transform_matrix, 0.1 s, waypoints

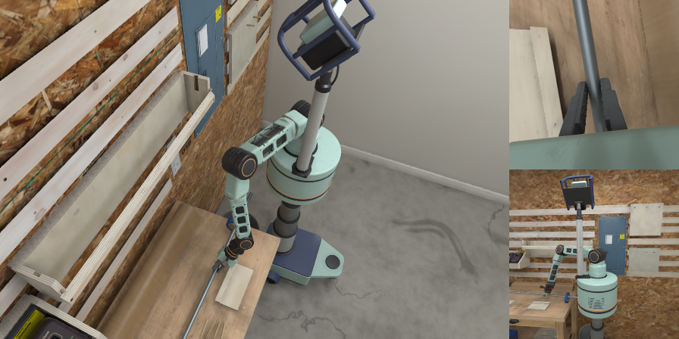R 204 616 74, 39 54 -74, 89 -1 46, 17. Camera -110 1159 1642, 18 -59 -79, -93 -36 5
matrix: -0.246 0.886 0.393 0.204 0.841 -0.007 0.541 0.616 0.482 0.464 -0.744 0.074; gripper: 0.017

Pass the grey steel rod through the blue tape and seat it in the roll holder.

matrix: -0.227 0.890 0.395 0.199 0.839 -0.027 0.543 0.547 0.494 0.455 -0.741 0.069; gripper: 0.000
